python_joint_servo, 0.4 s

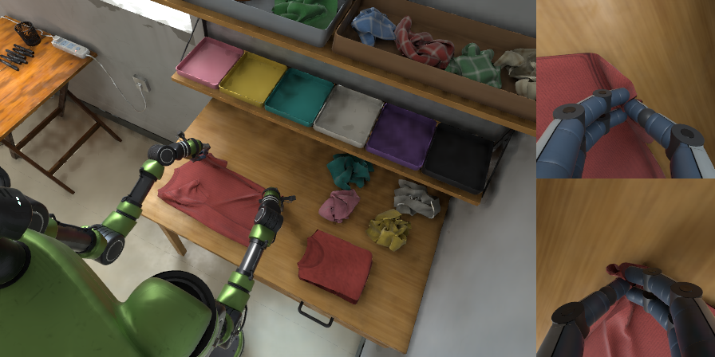R joints -4 3 93 30 -35 130, 638 -152 811, 47 -1 -88, -73 -56 -39, 0, tips 0 -4 146, 12 8 147, -12 7 147. L joints 3 7 95 34 -44 126, 665 205 855, 47 1 -88, 74 -55 39, 0, tips 0 7 145, 12 -5 147, -12 -5 147. Torso joints 617. Base. Camera 79 -384 2017, 45 22 -86, 46 -89 1
right.servo_j([-0.077, 0.048, 1.617, 0.519, -0.618, 2.263])
right.gripper.move(0.000)
right.move_thumb(0.000, -0.004, 0.146)
right.move_index(0.012, 0.008, 0.147)
right.move_middle(-0.012, 0.007, 0.147)
left.servo_j([0.050, 0.119, 1.659, 0.592, -0.773, 2.197])
left.gripper.move(0.000)
left.move_thumb(0.000, 0.007, 0.145)
left.move_index(0.012, -0.005, 0.147)
left.move_middle(-0.012, -0.005, 0.147)
torso.move(0.617)
base.move(0.000, 0.000, 0.000)

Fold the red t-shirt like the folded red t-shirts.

right.servo_j([-0.069, -0.007, 1.636, 0.677, -0.538, 2.045])
right.move_thumb(0.000, 0.016, 0.134)
right.move_index(0.012, -0.008, 0.140)
right.move_middle(-0.012, -0.009, 0.139)
left.servo_j([0.062, 0.034, 1.726, 0.710, -0.717, 2.028])
left.move_thumb(0.000, -0.013, 0.135)
left.move_index(0.012, 0.011, 0.139)
left.move_middle(-0.012, 0.010, 0.139)
